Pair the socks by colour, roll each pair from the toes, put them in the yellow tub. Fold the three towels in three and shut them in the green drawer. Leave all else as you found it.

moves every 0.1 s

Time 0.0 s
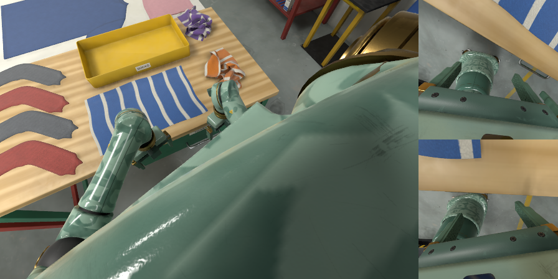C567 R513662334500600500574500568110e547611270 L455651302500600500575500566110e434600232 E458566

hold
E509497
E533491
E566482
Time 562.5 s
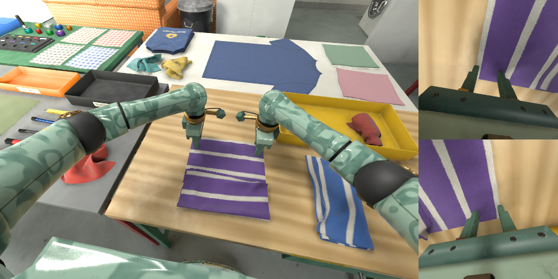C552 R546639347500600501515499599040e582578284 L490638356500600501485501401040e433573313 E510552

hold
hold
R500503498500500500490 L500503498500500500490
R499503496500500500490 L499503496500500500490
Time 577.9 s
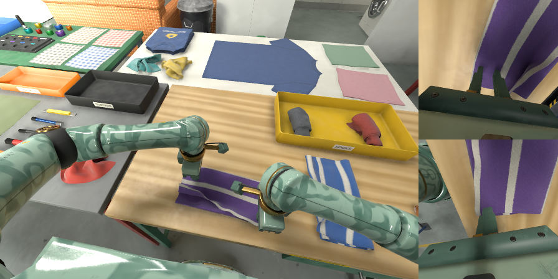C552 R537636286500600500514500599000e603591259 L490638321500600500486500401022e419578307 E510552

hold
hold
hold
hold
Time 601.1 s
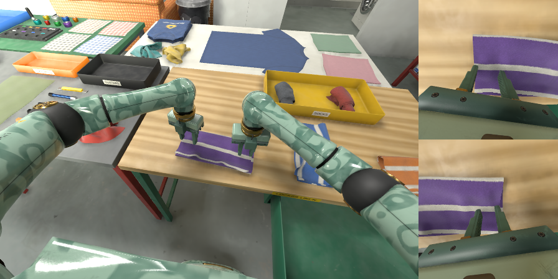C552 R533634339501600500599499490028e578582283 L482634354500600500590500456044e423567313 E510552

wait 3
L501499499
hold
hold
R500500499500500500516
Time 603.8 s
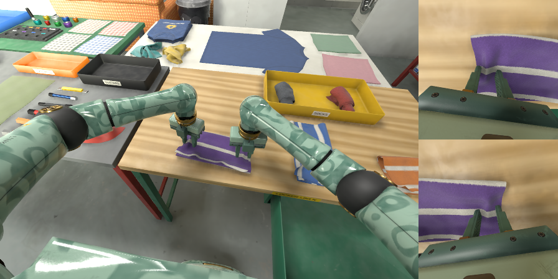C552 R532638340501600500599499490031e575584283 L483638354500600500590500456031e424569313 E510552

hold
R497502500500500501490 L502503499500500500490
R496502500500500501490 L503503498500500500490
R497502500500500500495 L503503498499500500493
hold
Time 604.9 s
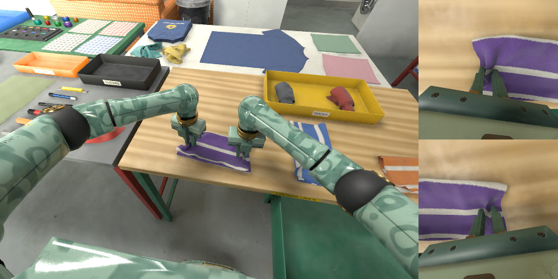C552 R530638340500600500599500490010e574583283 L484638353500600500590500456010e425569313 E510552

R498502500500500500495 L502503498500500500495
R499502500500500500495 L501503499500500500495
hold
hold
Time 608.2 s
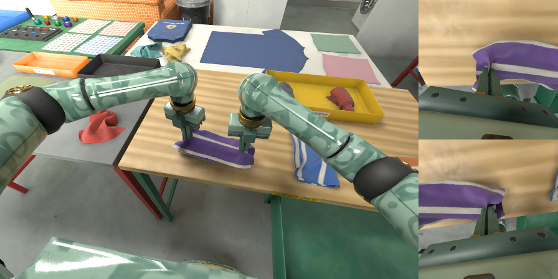C552 R528617333500600500599500489003e581576286 L484617345500600500590499456004e418559315 E510552

R500493495 L499492495
R500494497 L499494497
hold
R500499499
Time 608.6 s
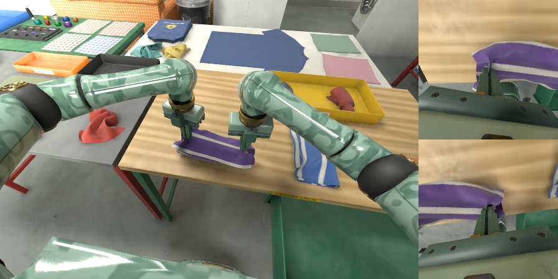C552 R528615332500600500599500489003e582575286 L483615344500600500590499456004e417557315 E510552

hold
hold
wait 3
B499498500
B495492500
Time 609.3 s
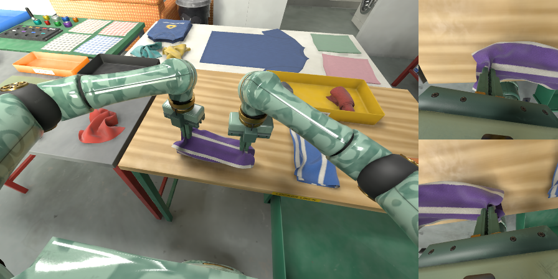C552 R528615331500600500599500489003e582575286 L483615344500600499590499456004e417557315 E510552

B489483500
B484475501
B481468501
B478463501
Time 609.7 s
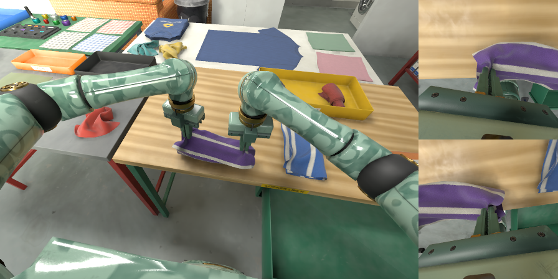C552 R528615332500600500599500489003e582575286 L484615344501600499590499456004e417557315 E510552

B477462501
B479464500
B481468500
B485475501
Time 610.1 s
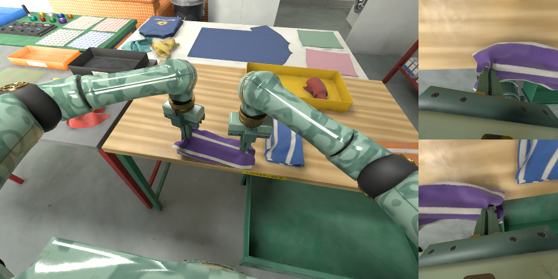C552 R528615332500600500599500489003e582575287 L483615344500600500590500456004e417557315 E510552

B490484501
hold
B500495500
B501490500
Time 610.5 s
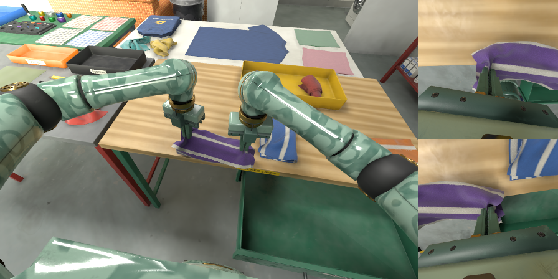C552 R528615332500600500599500489003e583575286 L484615344501600500590499456004e418557315 E510552

B500484500
B500477500
B501470500
B501464501
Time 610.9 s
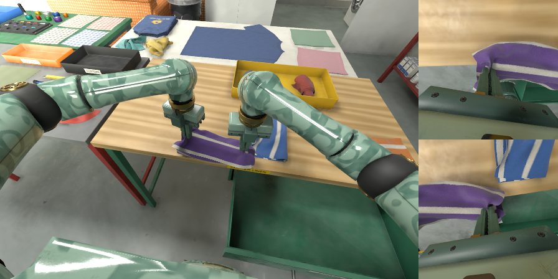C552 R528615332500600500599500489003e583575287 L484615344501600500590499456004e417557315 E510552

B501459501
B500454501
B500449501
B501445501
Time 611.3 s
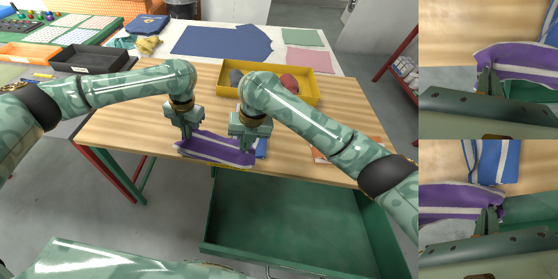C552 R528615332500600500599500489003e582575286 L484615344501600499590499456004e417557315 E510552

B501443501
B501439501
B501439501
B501437501
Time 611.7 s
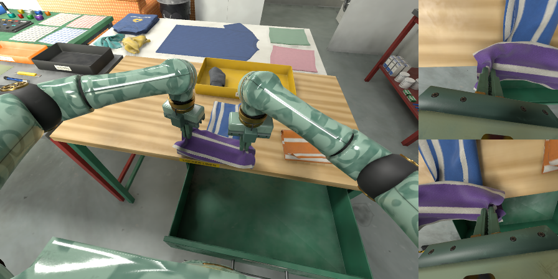C552 R528615332500600500599500489003e582575286 L483615344500600499590499456004e417557315 E510552

B501437501
B501437501
B501440501
B501440501
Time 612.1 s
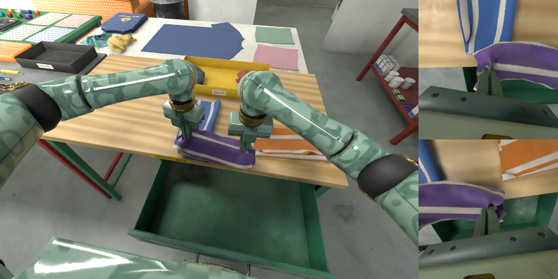C552 R528615332500600500599500489003e585575286 L483615344500600499590500456004e420557314 E510552

B500443501
B500447501
B501452500
B501456500
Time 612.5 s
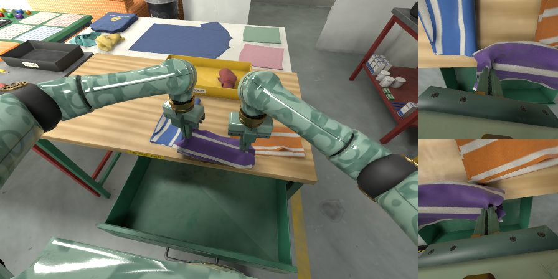C552 R528615332500600500599500489003e582575287 L483615344500600500590500456004e417557315 E510552

B500461501
B500467501
B501473500
B501479500
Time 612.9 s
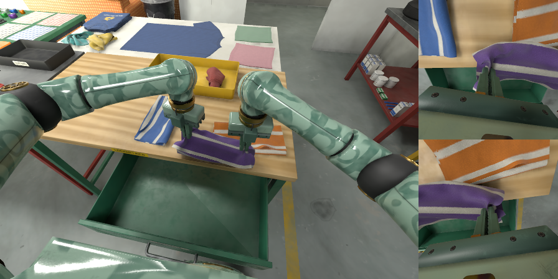C552 R528615332500600500599500489003e582575287 L483615345500600500590500456004e417557315 E510552

B500486500
B500493500
hold
hold
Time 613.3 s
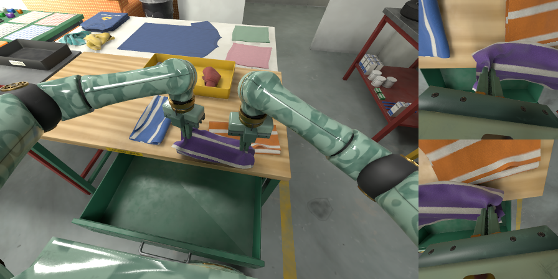C552 R528615332500600500599500489003e582575287 L483615344500600500590500456004e417557315 E510552

hold
hold
hold
R500499499
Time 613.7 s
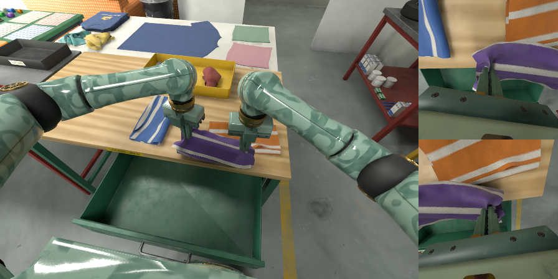C552 R528615332500600500599500489003e582575286 L483615344500600499590499456004e417557315 E510552

hold
hold
hold
R499499499 L499499499
R493500495500499500500 L493500494500499500500
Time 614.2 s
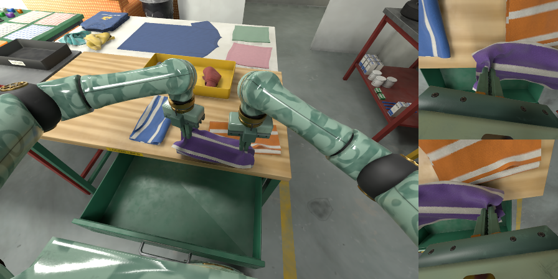C552 R527615331500600500599500490003e582575286 L483615344500600500590499456004e417557315 E510552

R487500491500498500500 L486500489500498500500
R482500488500498500500 L480500485500498500500
R479499487500498500500 L477500484500498500500
R478500485500497500500 L476500483500497501500
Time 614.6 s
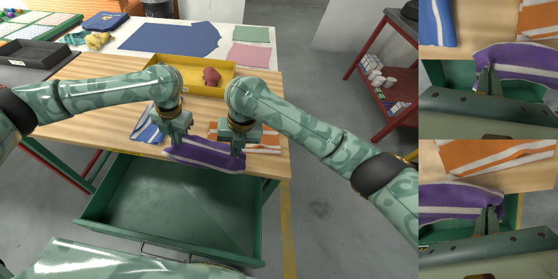C552 R519615326500600500600500493003e579575287 L474615338501600500591499459004e408557311 E510552

R477501484500497500500 L476500481500497501500
R477501483500497500500 L476501480
R478500484e486504501 L476501481499498500500
R480501484500499500500 L478501482
